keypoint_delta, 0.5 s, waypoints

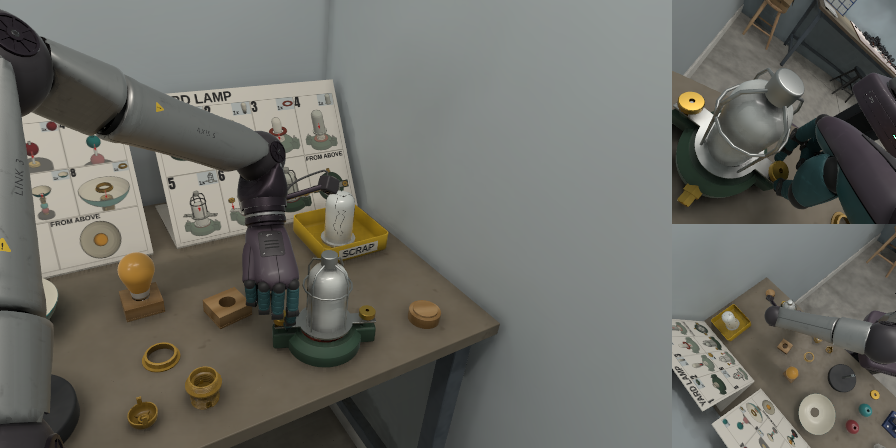R -52 499 578, 0 100 0, 26 0 -97, 6, tips 9 33 124, 21 63 125, 7 45 69, -10 41 62, -21 41 56. Camera 558, 3 50 86, 100 -6 0

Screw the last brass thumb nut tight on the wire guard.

R500500500497499509501499493t508493500i494506500m500500499r500500500l500500500
